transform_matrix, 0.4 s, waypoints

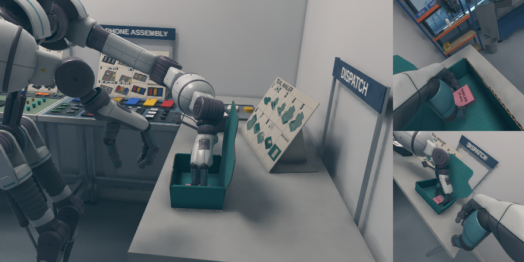R 483 -493 1050, 0 0 -100, 95 32 0, 36, tips 21 30 153, 30 86 154, 6 86 154. L 655 -302 875, 0 0 -100, -2 100 0, 46, tips 22 -23 153, 30 -90 154, 6 -90 154. Base. Camera 672 -1303 1447, -3 93 -36, 100 5 4
right matrix: -0.318 0.948 0.003 0.483 0.948 0.318 0.001 -0.493 0.000 0.003 -1.000 1.050; gripper: 0.036; thumb: 0.021 0.030 0.153; index: 0.030 0.086 0.154; middle: 0.006 0.086 0.154
left matrix: -1.000 -0.024 -0.001 0.655 -0.024 1.000 0.000 -0.302 0.001 0.000 -1.000 0.875; gripper: 0.046; thumb: 0.022 -0.023 0.153; index: 0.030 -0.090 0.154; middle: 0.006 -0.090 0.154
base: 0.000 0.000 0.000

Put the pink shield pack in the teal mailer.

right thumb: 0.022 0.030 0.153; middle: 0.006 0.087 0.154
left matrix: -1.000 -0.024 0.000 0.655 -0.024 1.000 0.000 -0.302 0.000 0.000 -1.000 0.875; gripper: 0.047; thumb: 0.022 -0.022 0.153; index: 0.030 -0.091 0.154; middle: 0.006 -0.091 0.154
